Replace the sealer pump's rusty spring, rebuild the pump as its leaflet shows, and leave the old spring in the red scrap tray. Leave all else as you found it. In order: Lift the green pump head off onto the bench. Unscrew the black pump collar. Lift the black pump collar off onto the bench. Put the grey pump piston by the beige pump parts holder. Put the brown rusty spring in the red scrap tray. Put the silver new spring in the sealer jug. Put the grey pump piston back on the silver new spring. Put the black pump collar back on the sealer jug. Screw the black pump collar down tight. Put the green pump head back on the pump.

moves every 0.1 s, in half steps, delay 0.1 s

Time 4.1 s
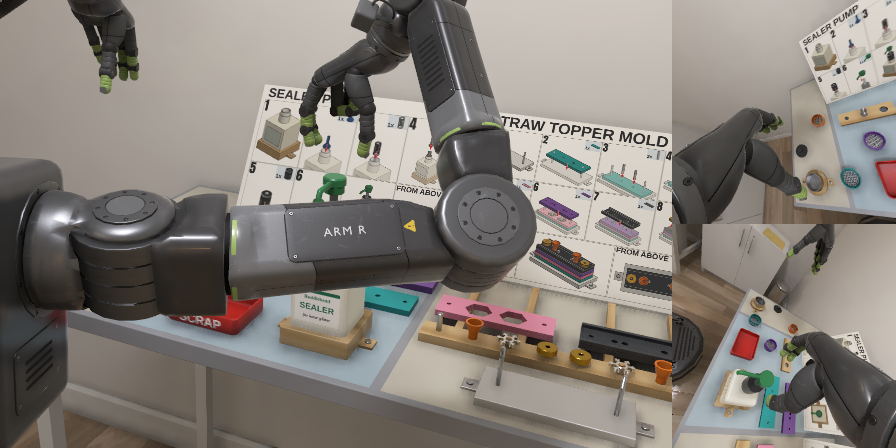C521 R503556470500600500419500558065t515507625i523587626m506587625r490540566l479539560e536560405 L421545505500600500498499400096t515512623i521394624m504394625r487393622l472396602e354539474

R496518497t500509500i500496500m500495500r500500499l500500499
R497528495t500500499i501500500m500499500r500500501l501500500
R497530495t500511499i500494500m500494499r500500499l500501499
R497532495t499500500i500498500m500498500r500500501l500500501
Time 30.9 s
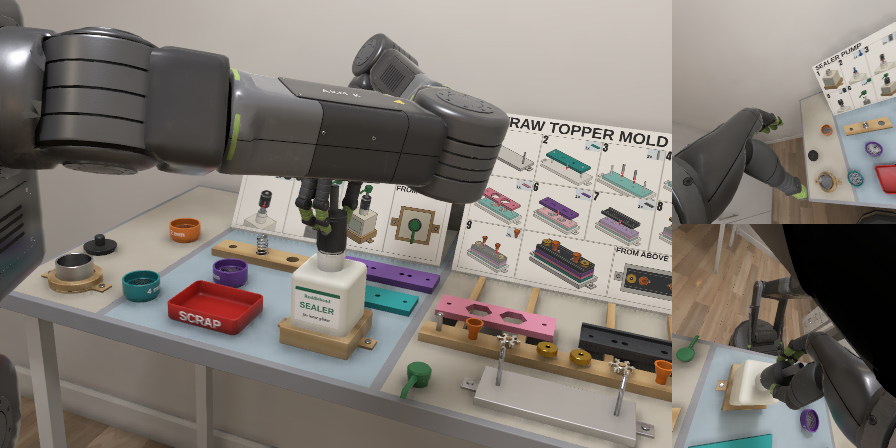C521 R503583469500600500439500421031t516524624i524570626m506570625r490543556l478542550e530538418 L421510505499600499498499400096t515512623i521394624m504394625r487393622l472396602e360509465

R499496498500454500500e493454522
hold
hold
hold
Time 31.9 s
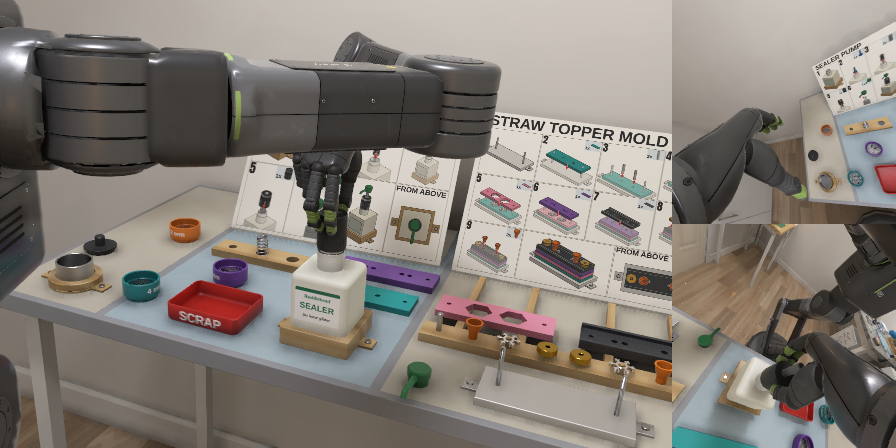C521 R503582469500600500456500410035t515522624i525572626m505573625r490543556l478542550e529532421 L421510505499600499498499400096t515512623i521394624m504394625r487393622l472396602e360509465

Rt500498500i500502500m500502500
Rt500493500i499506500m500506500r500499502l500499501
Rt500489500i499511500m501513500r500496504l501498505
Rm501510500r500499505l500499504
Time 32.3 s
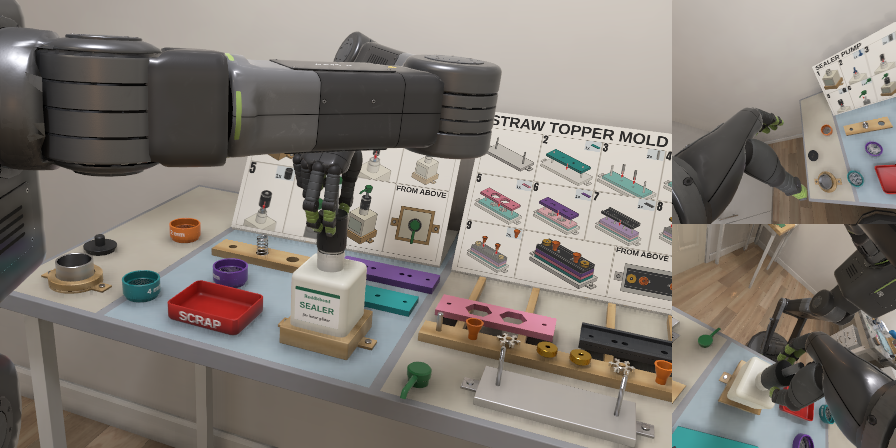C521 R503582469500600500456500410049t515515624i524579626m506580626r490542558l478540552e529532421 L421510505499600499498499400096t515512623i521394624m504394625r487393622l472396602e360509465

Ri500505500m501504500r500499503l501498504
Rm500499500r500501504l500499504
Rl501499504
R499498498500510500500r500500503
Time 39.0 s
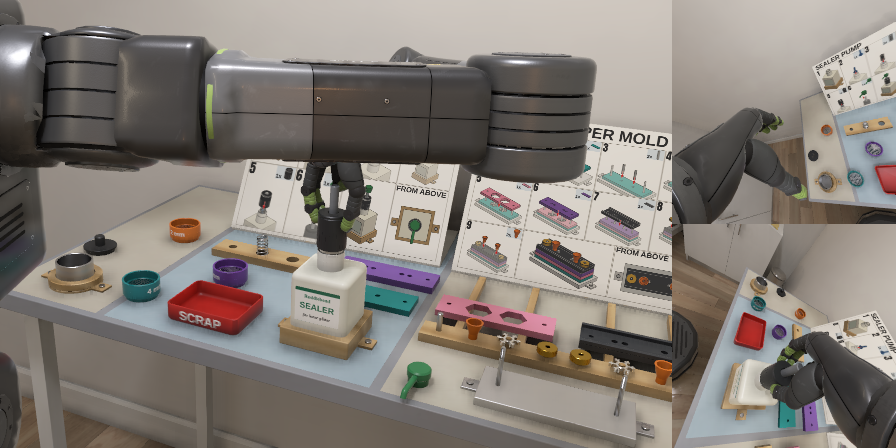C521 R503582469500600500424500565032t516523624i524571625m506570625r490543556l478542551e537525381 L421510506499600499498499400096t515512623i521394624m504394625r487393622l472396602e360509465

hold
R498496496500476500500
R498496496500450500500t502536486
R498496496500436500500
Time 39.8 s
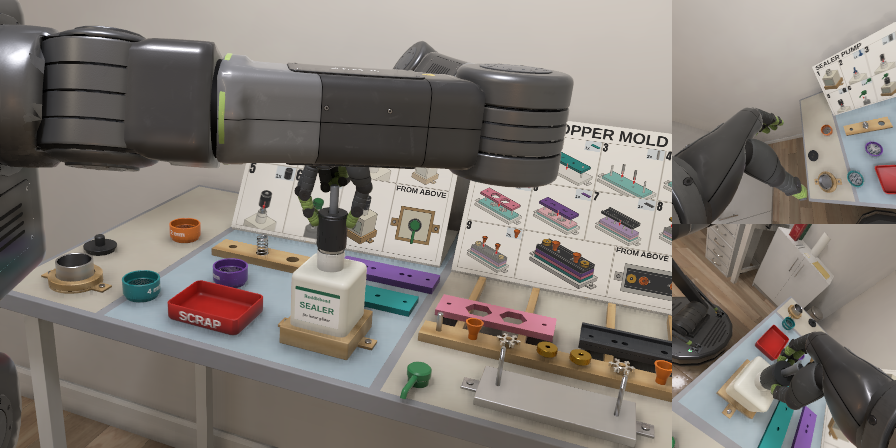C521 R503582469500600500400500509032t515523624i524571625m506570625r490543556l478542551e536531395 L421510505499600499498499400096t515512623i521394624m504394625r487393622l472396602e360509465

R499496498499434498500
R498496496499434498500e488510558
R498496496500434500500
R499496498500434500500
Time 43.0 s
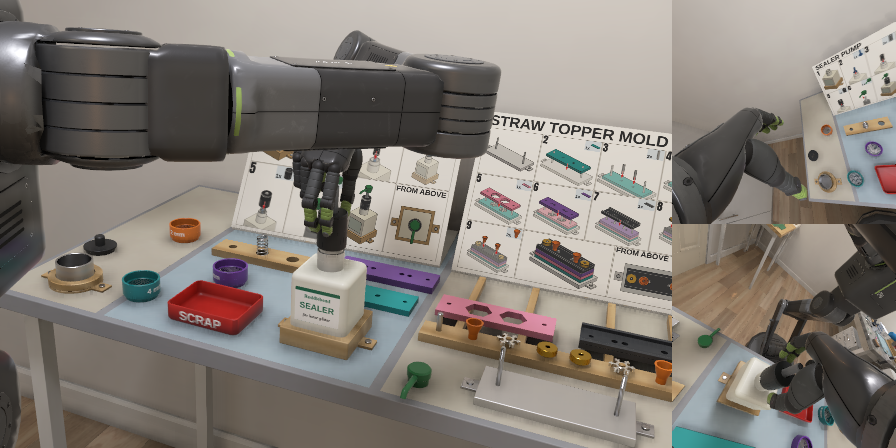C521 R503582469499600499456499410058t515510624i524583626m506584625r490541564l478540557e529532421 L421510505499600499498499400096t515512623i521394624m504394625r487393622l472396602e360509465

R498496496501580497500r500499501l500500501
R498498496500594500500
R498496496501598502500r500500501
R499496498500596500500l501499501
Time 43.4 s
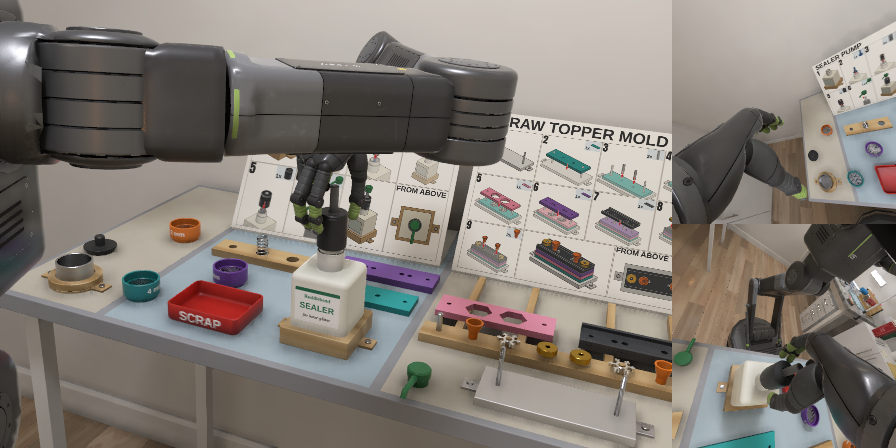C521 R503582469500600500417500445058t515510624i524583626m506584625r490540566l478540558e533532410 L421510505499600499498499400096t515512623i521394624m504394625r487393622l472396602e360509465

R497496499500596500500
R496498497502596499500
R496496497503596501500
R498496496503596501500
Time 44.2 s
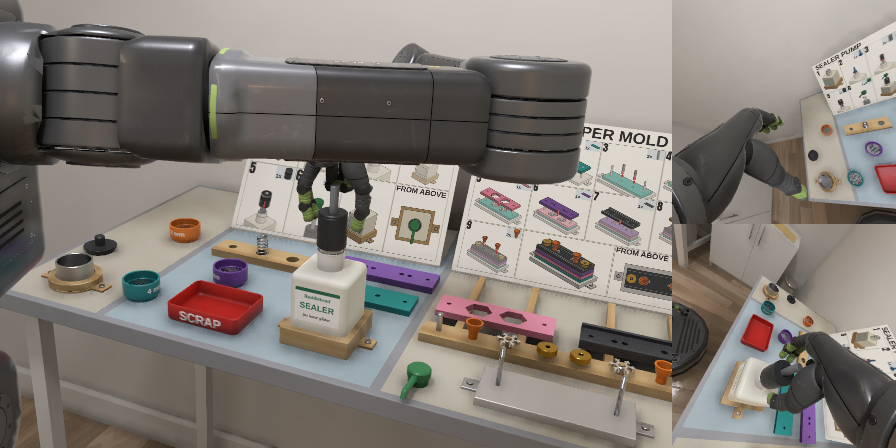C521 R503582469501600499426501568058t515510624i524583626m506584625r490540566l479539559e537525379 L421510505499600499498499400096t515512623i521394624m504394625r487393622l472396602e360509465

R495496498503586501500
R497496499500584500500
R497498499500582500500
R497498499500584500500
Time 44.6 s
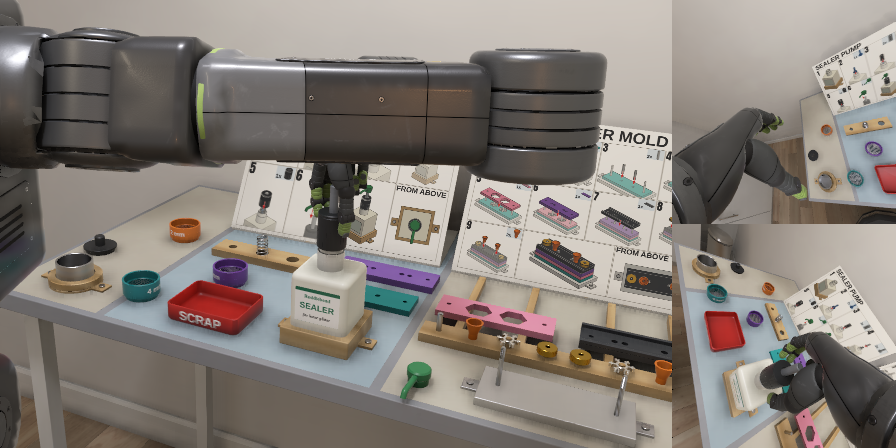C521 R503582469500600499477501597058t515510624i524583626m506584625r490540566l479539559e536523374 L421510505499600499498499400096t515512623i521394624m504394625r487393622l472396602e360509465

R498498501500588500500
R496498502500592500500
R496496502502596499500
R498498501501598497500
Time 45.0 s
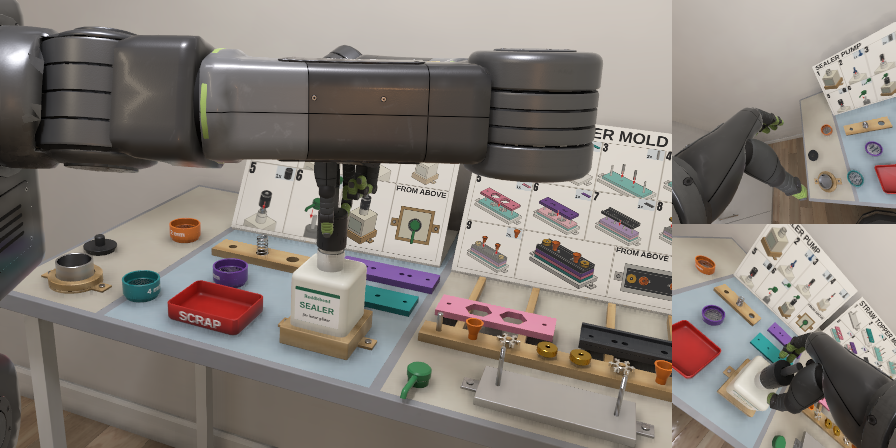C521 R503582469499600499536501593058t515510624i524583626m506584625r490540566l479539559e537526382 L421510505499600499498499400096t515512623i521394624m504394625r487393622l472396602e360509465

R498498501499598498500e498526603
R498498501499578498500t500503500i500499500m500499500
R496498500499542498500t500511499i500495499m500495499r500500498l500500499
R496504497t500504500i500498500m500498500r500500499l500500501
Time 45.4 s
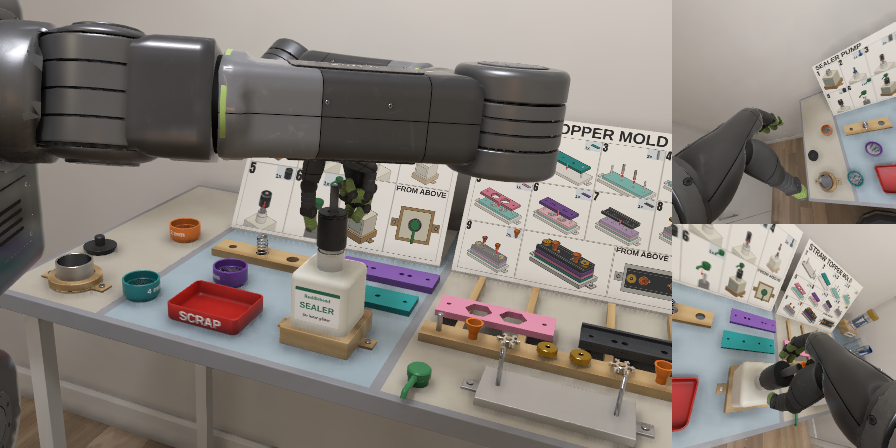C521 R503582470500600501581500558056t515512624i524582626m506583625r490540566l479539559e536530397 L421510505499600499498499400096t515512623i521394624m504394625r487393622l472396602e359509465

Rt500498500r500500501l500500501
R498498496r500500501
Rt500497500
hold
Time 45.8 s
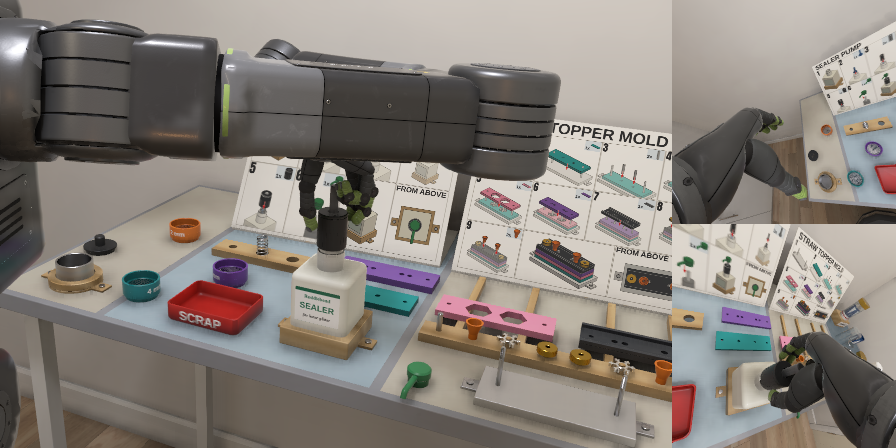C521 R503582469500600500583500556053t515513624i524581626m506581625r490540566l479539560e536530398 L421510505499600499498499400096t515512623i521394624m504394625r487393622l472396602e360509465

Rt500503500i500497500m500497500
Rt500505500i500495500m500495500
Rt500505500i500495500m500495500
Rt500504500i500495500m500495500
Rt500504500i500494500m500495500
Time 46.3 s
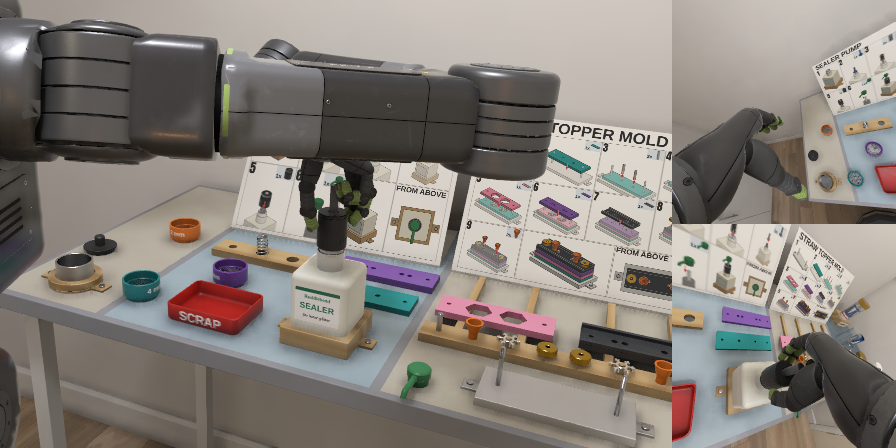C521 R503582469500600500583500556044t515517624i524576626m506576625r490540566l479539560e536530398 L421510505499600499498499400096t515512623i521394624m504394625r487393622l472396602e359509465

Rt500504500i500494500m500495500
Rt500504500i500494500m500495500
Rt500504500i500499500m500501500
Rt501513497i499493498m500494498r500500499l500500499
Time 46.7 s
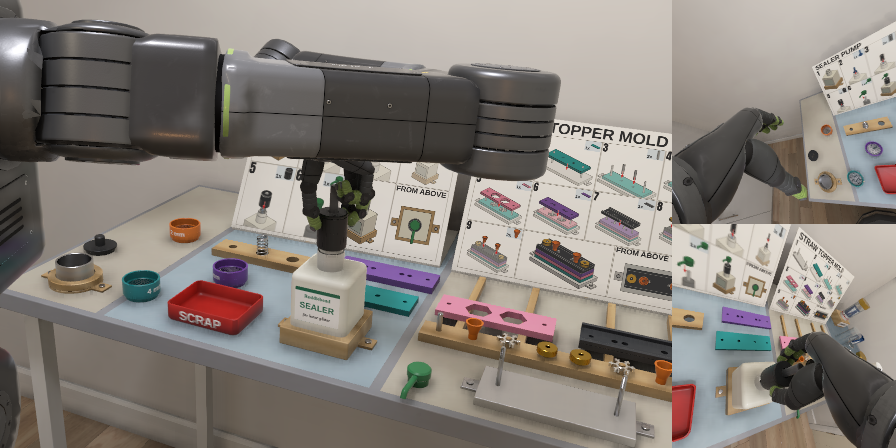C521 R503582469500600500583500556034t516522624i524571626m506572625r490540565l479539559e536530398 L421510505499600499498499400096t515512623i521394624m504394625r487393622l472396602e359509465

Rt502526492i498486496m500487495r500500497l501500497
Rt503536487i497479494m499481493
Rr500500497l501500497
Rt503536487i498479494m499481493r500500497l501500497
Rr500500497
Rt503536486r500500497l500500498
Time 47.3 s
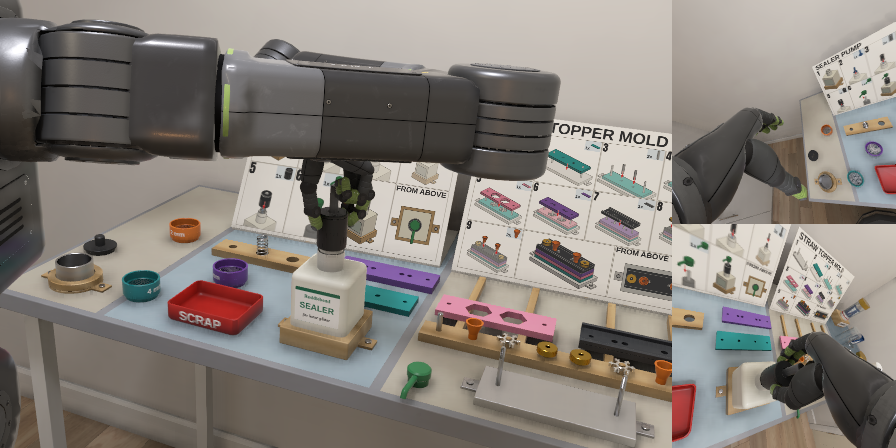C521 R503582469500600500583500556032t515523624i524570625m505570625r490540561l480539555e536530398 L421510505499600499498499400096t515512623i521394624m504394625r487393622l472396602e359509465

hold
Rr500501497l500500498
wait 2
Rr500501499l500501499
R496496497
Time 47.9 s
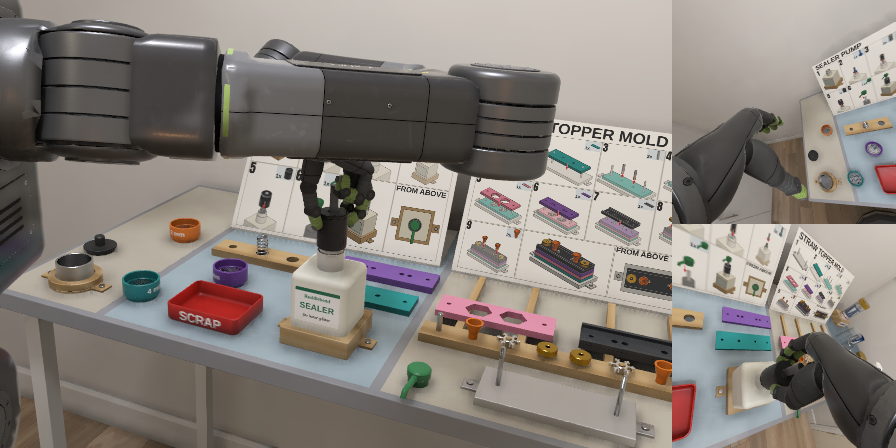C521 R503582469500600500583500556032t515523624i525570626m505570625r490541557l479540552e536530398 L421510505499600499498499400096t515512623i521394624m504394625r487393622l472396602e359509465

hold
Rr499501499l500501499
hold
R498496496500486500500
R498496496500462500500
R498494496500442500500
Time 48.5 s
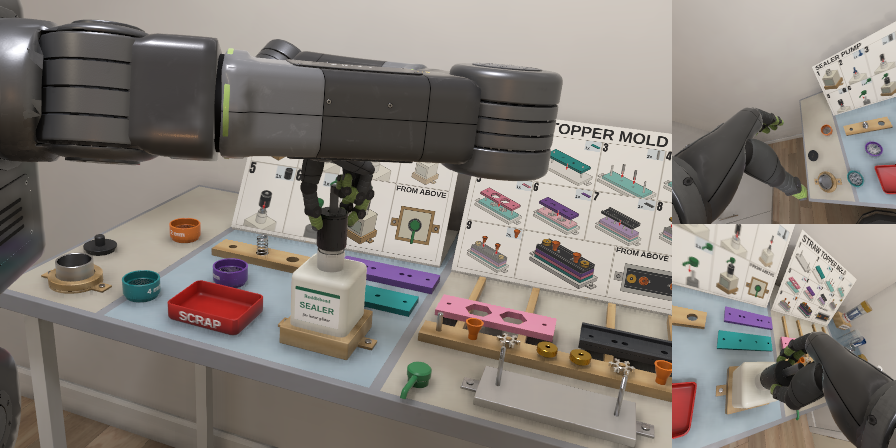C521 R503582469500600499576500565032t515523624i525570626m505570625r490542556l478541551e536529394 L421510506499600499498499400096t515512623i521394624m504394625r487393622l472396602e359509465

R498494496500436500500
R498494496500434500500e502484427
R498494496500434500500
R498494496501432502500
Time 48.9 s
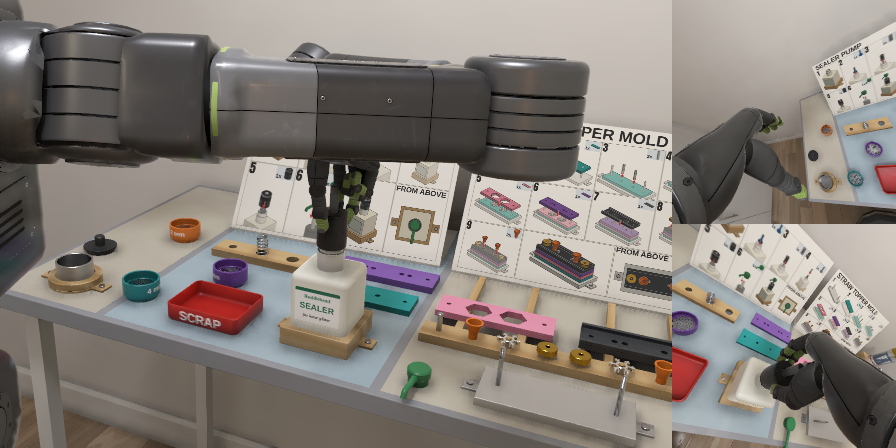C521 R503582469501600499540501591032t515523624i525570626m505571625r490542556l478541551e537526382 L421511506499600499498499400096t515512623i521394624m504394625r487393622l472396602e360510465

R498492496501432502500i496478493m501482493r500501499l500501500e497486447
R495494496501432502500
R496494497503434501500
R497494495501434502500
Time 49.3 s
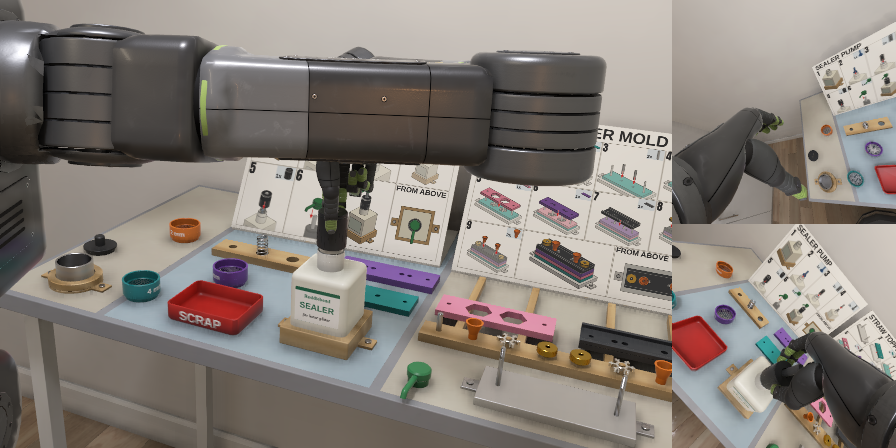C521 R502582469500600499495501600032t515523624i524570626m506571625r490543556l478542551e536524374 L421510506499600499498499400096t515512623i521394624m504394625r487393622l472396602e359509465

R497494495500434500500
R498494496500434500500
R498494496500432500500
R498494496501432502500
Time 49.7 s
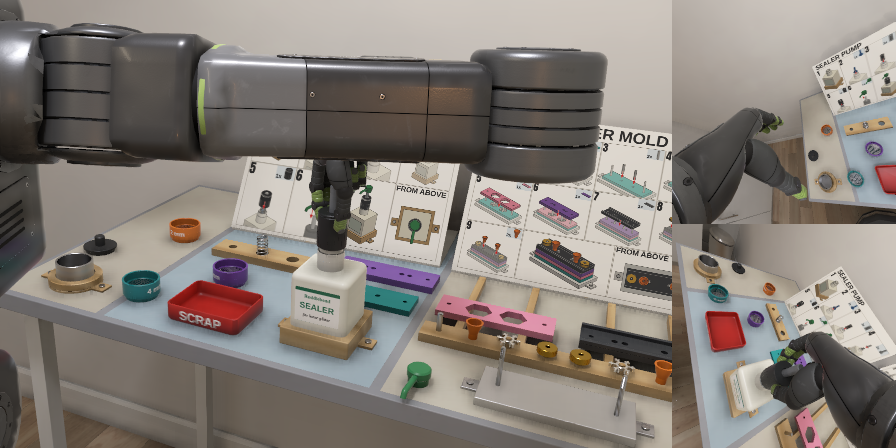C521 R502582469501600500452501588032t515523624i524570626m506571625r490543556l478542551e536524375 L421510506499600499498499400096t515512623i521394624m504394625r487393622l472396602e359509465

R498494496501432502500
R496494497500446500500
R496494497500472500500
hold
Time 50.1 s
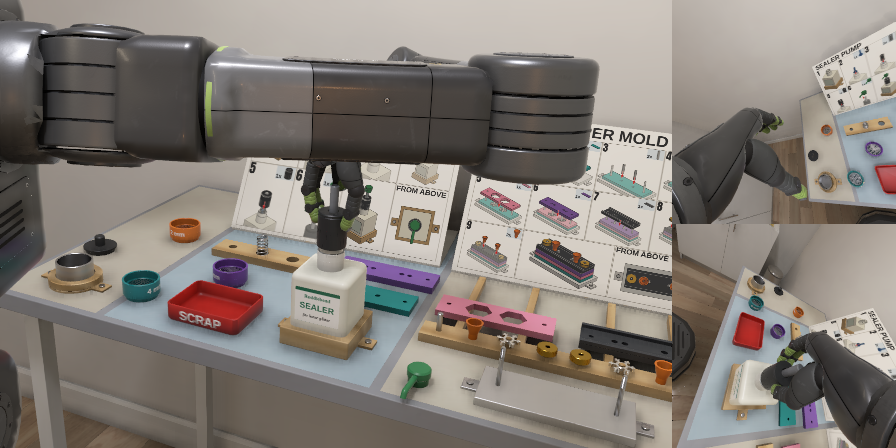C521 R502582469500600500424500565032t515523624i523570626m507571625r490543556l478542551e537525380 L421510506499600499498499400096t515512623i521394624m504394625r487393622l472396602e359509465

hold
hold
R498494496498474501500
R498494496500448500500
R498494496500434500500
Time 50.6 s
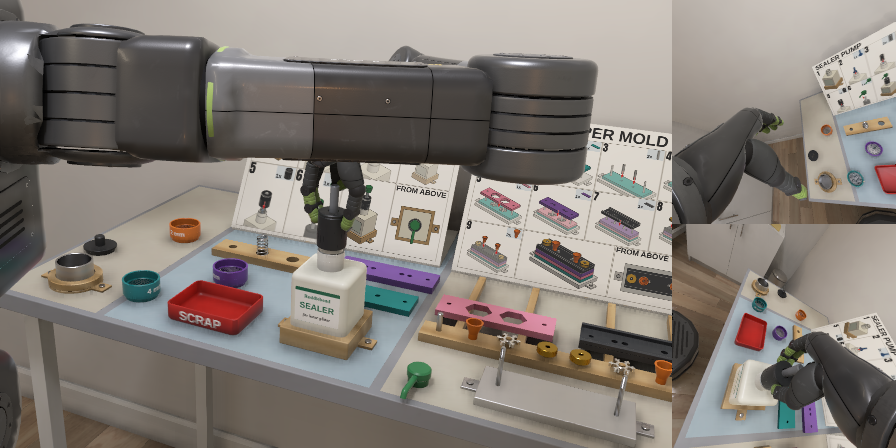C521 R502582469500600500418500557032t514523624i523570626m507571625r490543556l478542551e537526384 L421510505499600499498499400096t515512623i521394624m504394625r487393622l472396602e359509465

R498494496500434500500
R496494497500434500500
R496494497500434500500
R496494497500434500500
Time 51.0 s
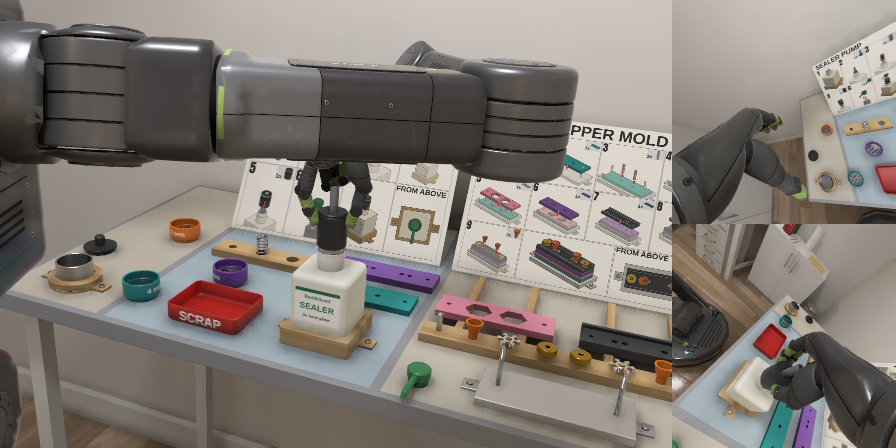C521 R502582469500600500401500515032t514523624i523570626m507571625r490543556l478542551e536529395 L421510506499600499498499400096t515512623i521394624m504394625r487393622l472396602e359509465

R499494498499434498500
R499494498499434498500e487506561
R499494498500434500500
R497494499500434500500
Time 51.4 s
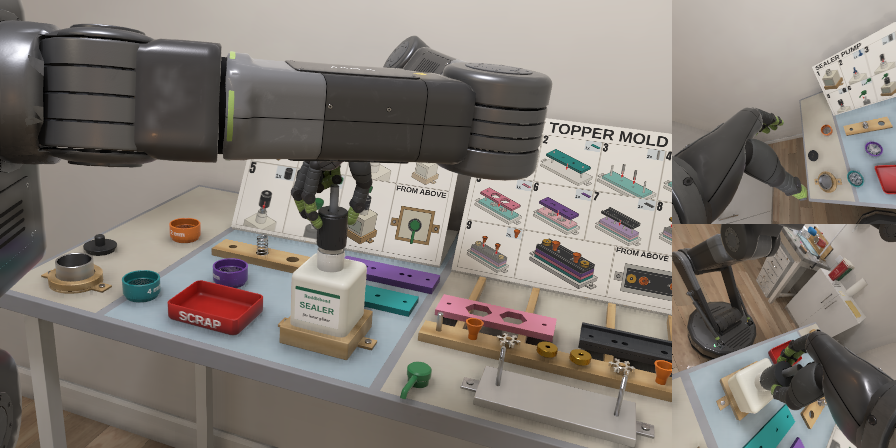C521 R503582469500600500405500469032t514523624i523570626m507571625r490543556l478542551e534531406 L421510505499600499498499400096t515512623i521394624m504394625r487393622l472396602e359509465

R497494499500434500500
R496494497499434498500
R496494497499434498500e483500545
R496494497500434500500
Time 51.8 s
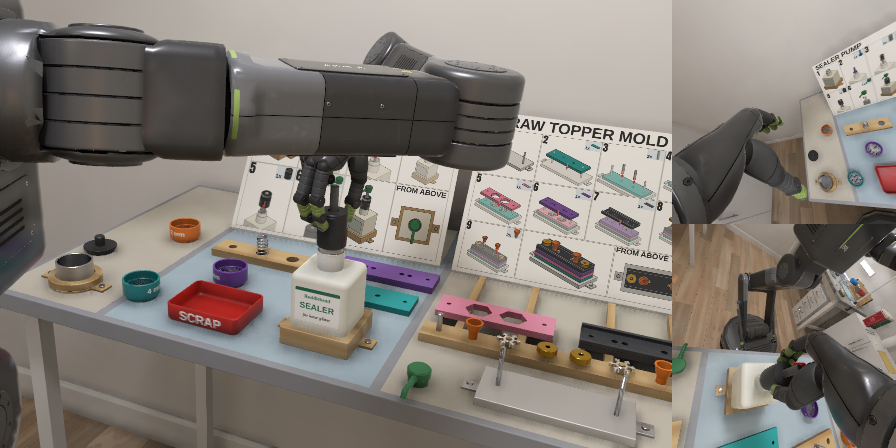C521 R503582469500600500428500430032t515523624i523570626m507571625r490543556l478542551e531532416 L421510506499600499498499400096t515512623i521394624m504394625r487393622l472396602e359509465

R496494497500438500500e485492533
R496494497500460500500
Rt504536486i498480493m499482493
hold
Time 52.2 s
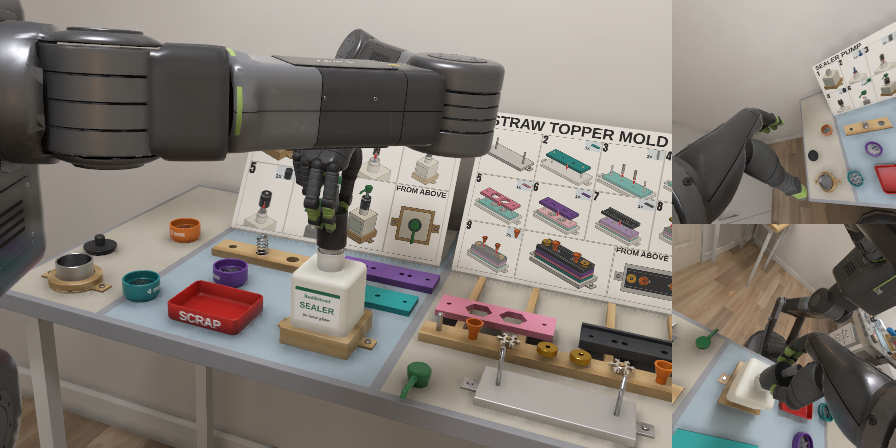C521 R503582469499600500456500410032t515523624i523570626m507571625r490543556l478542551e529531420 L421510506499600499498499400096t515512623i521394624m504394625r487393622l472396602e359509465

hold
R498496496
hold
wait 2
Rt503532489i498483495m499485494
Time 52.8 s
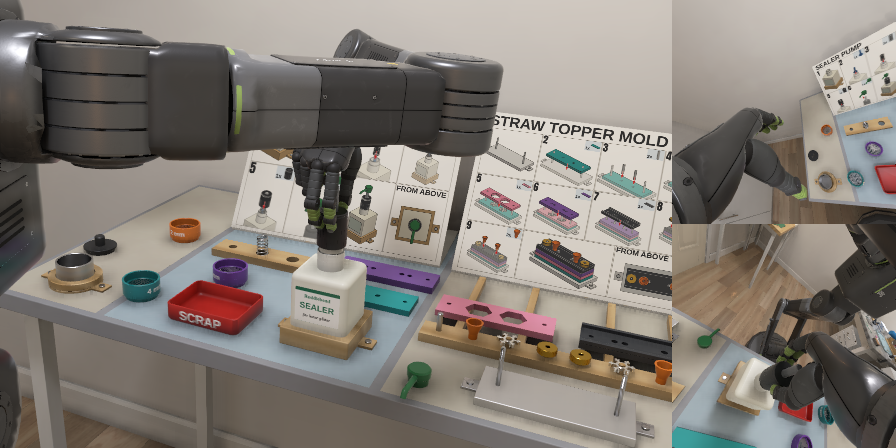C521 R503582469499600500456500410033t515522624i524570625m506570625r490543556l478542551e529531420 L421510506499600499498499400096t515512623i521394624m504394625r487393622l472396602e359509465

Rt501514497i499493498m500494498
Rt500499500i500501500m501500500
Rt500499500m501501500
Rt500499500i500502500m500502500
R497498499t500499500i500502500m500502500
Rt500497500i500504500m500504500r500500501
Rt500491500i500509500m500509500r500499502l500500503
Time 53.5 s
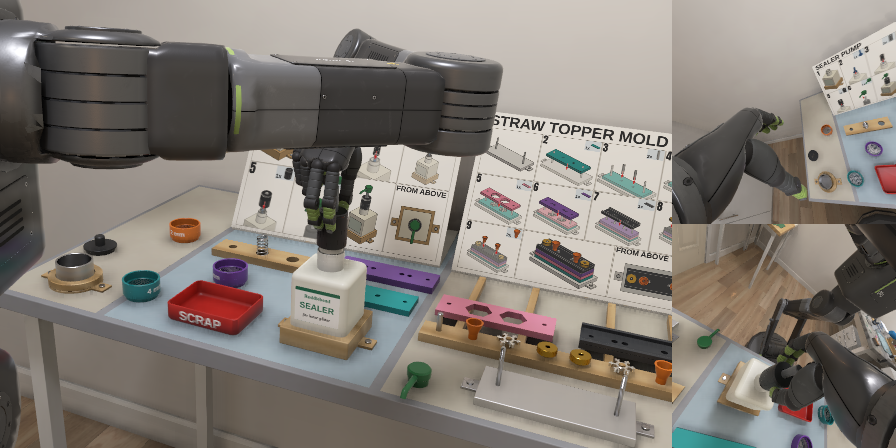C521 R503581469499600500456500410040t515518624i524573625m507574625r490543556l478542551e529531421 L421510505499600499498499400096t515512623i521394624m504394625r487393622l472396602e360509465

Rt500491500i500510500m500510500r500498506l501498505
Rt500494500m500506500r500499504l501498506
Rt500498500r500497504
Rr500498503
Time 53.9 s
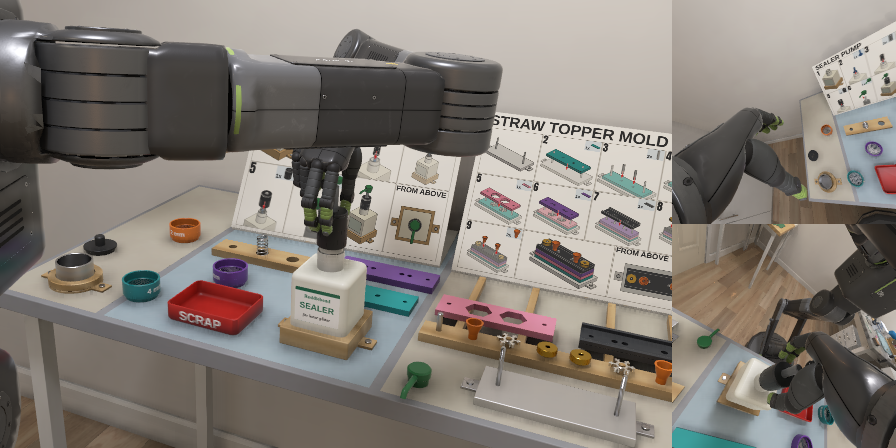C521 R503582469499600500456500410058t515510624i524583625m507583625r490541561l478540557e529531421 L421510505499600499498499400096t515512623i521394624m504394625r487393622l472396602e360509465

R499496498500502500500r500499503l500500502
R499496498500528500500
R498496496502564499500r500500502
R498496496499588498500r500501502l501499501
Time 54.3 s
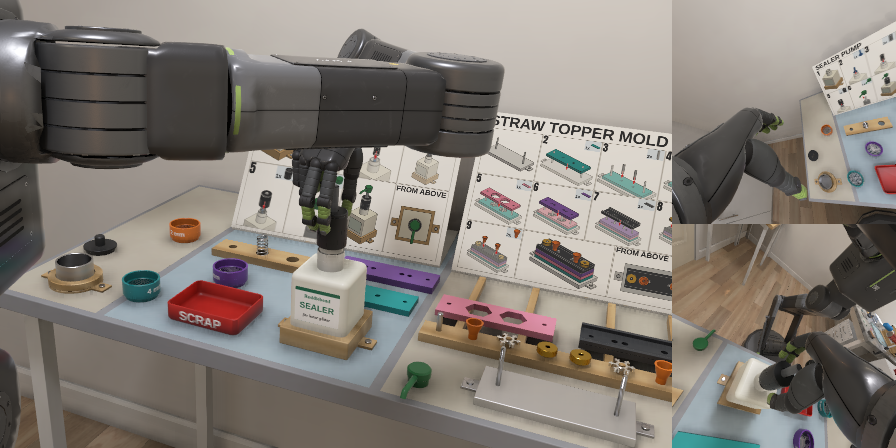C521 R502581469500600500440500420058t515510624i524583625m507583625r490539565l478540559e530531418 L421510506499600499498499400096t515512623i521394624m504394625r487393622l472396602e360509465

R498496496500596500500
R499496498500596500500
R498496496502598499500
R496496497502598499500
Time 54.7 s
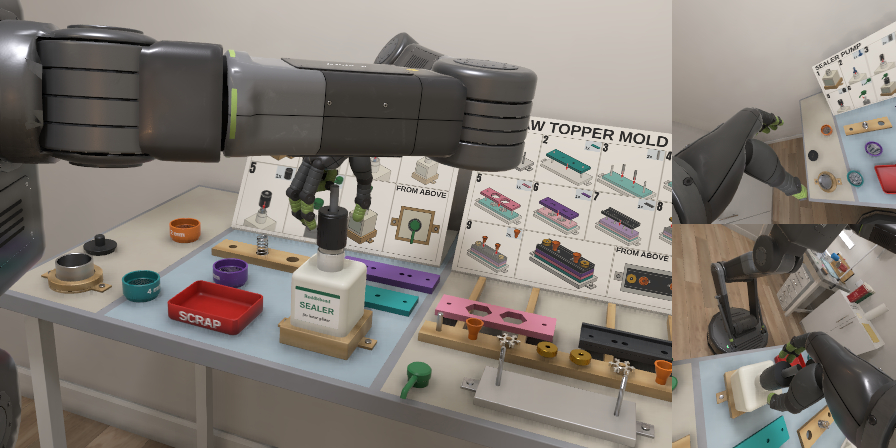C521 R503581469501600499403501475058t515510624i524583625m507583625r490540566l479539560e535531404 L421510505499600499498499400096t515512623i521394624m504394625r487393622l472396602e360509465

R496496497501598502500
R499496498501598502500
R499498498502596499500
R499498498502596499500
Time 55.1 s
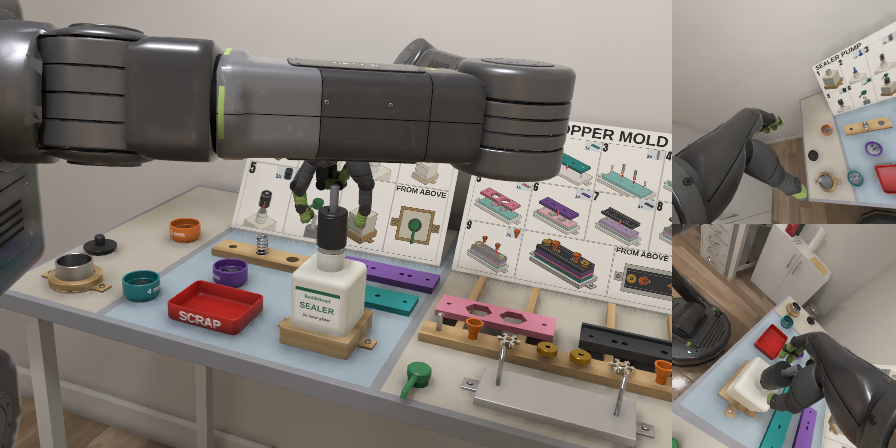C521 R503581469501600499408501540058t515510624i524583625m507583625r490540566l479539560e537527387 L421510505499600499498499400096t515512623i521394624m504394625r487393622l472396602e359509465

R496498497502596499500e499486426
R496496497503594501500
R495496498503588501500
R496496497500584500500
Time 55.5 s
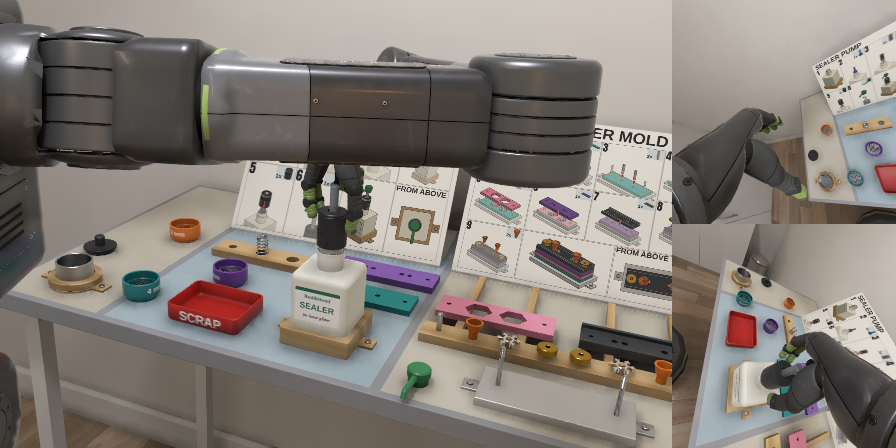C521 R503581469500600499451501587058t515510624i524583625m507583625r490540566l479539560e536524375 L421510505499600499498499400096t515512623i521394624m504394625r487393622l472396602e360509465

R497498499500580500500
R497498499500582500500
R497498499500586500500
R496496502502590499500
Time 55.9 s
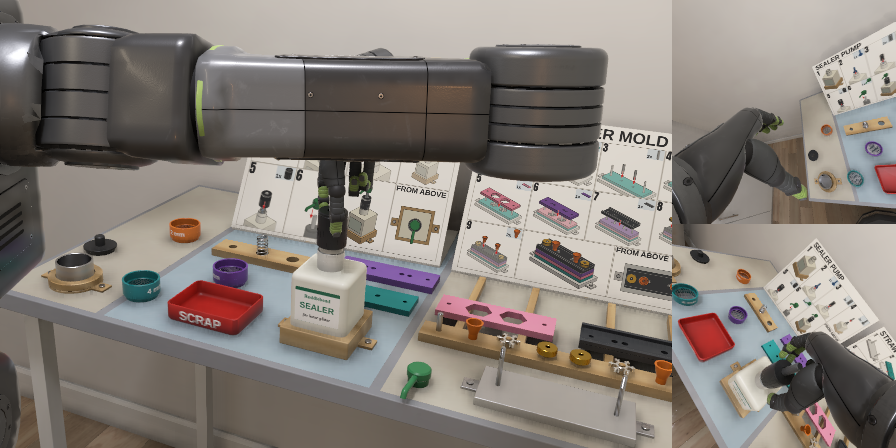C521 R503581469500600499505501600058t515510624i524583625m507583625r490540566l479539560e536523374 L421510505499600499498499400096t515512623i521394624m504394625r487393622l472396602e360509465

R499498503502596499500
R499498503501598497500
R498498501499596498500
R497498499499590498500t500503500i499498500m499499500e493524599
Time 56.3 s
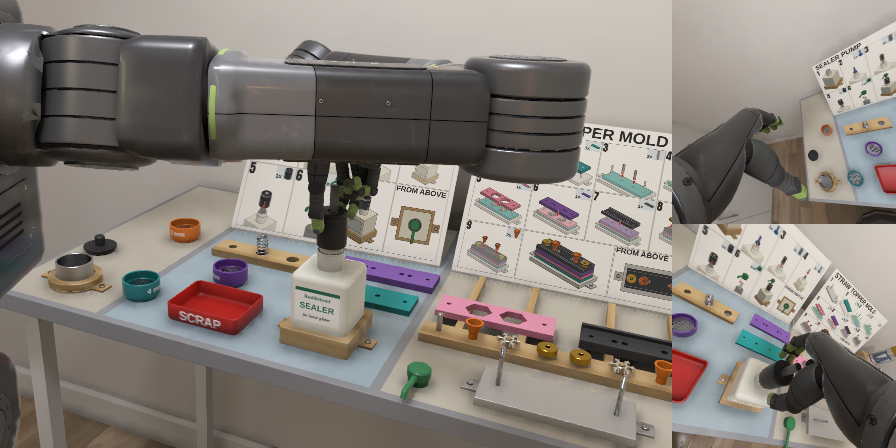C521 R503581469500600500565500576058t515510624i524583625m507583625r490540566l479539560e537528389 L421510505499600499498499400096t515512623i521394624m504394625r487393622l472396602e360509465

R497500499499560498500t500506500i499497500m499497500r500500499l500500499
R495502498499526498500t500502500i500499500m500499500r500500499l500500499
Rr500500501l499500500
Rr500500501l500500501
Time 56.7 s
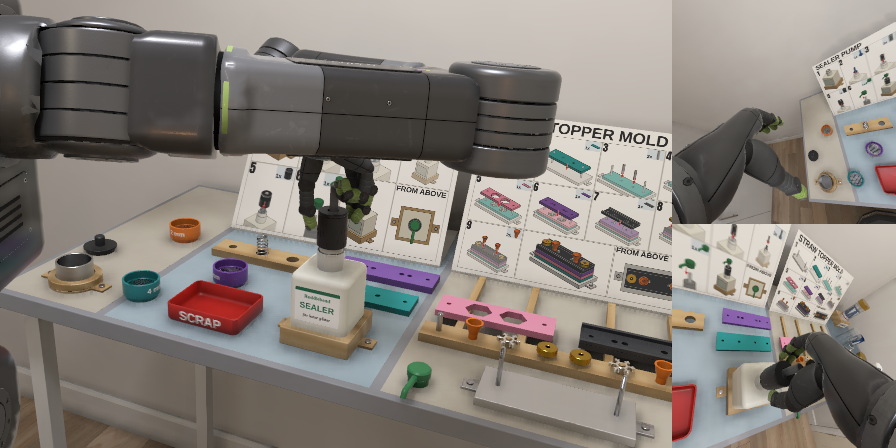C521 R502582469500600500583500556053t515513624i524581625m506581625r490540566l479539559e536530397 L421510506499600499498499400096t515512623i521394624m504394625r487393622l472396602e359509465

R499498498498500501500
Rl501500500
hold
R497496499t500505500i500495500m500495500
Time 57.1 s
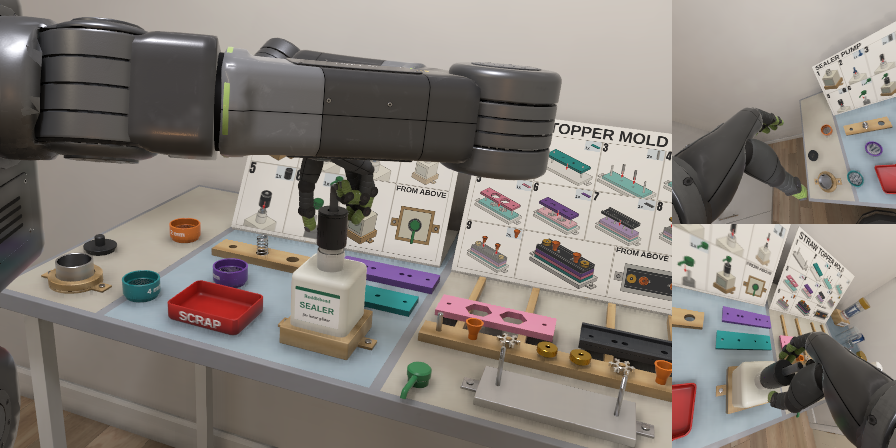C521 R503582469500600499583501556054t515512624i524581625m507582625r490540566l479539560e536530398 L421510505499600499498499400096t515512623i521394624m504394625r487393622l472396602e359509465

hold
Rt500505500i500495500m500495500
Rt500504500i500495500m500495500
Rt500504500i500495500m500495500
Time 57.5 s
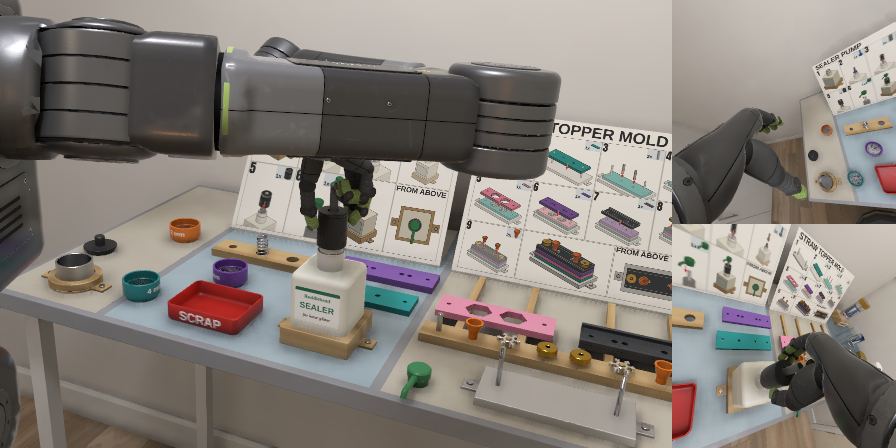C521 R503582469500600499583501556042t515518625i524575625m507575625r490540566l479539560e536530398 L421510505499600499498499400096t515512623i521394624m504394625r487393622l472396602e359509465

Rt500504500i500495500m500495500
Rt500504500i500499500m500499500
Rt500505500m500501500
Rt500506499i499495499m500496499r500500499
Rt502520494i498487497m499488496r500500497l500500498
